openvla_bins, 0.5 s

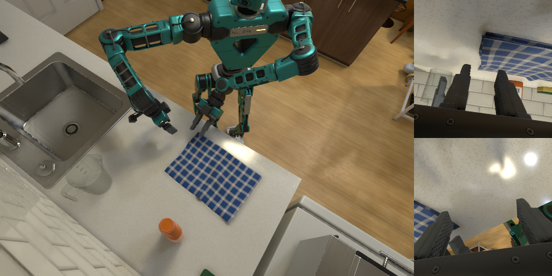R -160 -68 995, 26 27 93, -49 -79 37, 92. L -39 -32 996, -51 82 26, 78 57 -26, 36. Camera 933, 4 -45 -89

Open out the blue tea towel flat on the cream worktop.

128 128 128 128 128 128 249 125 136 152 126 127 128 97
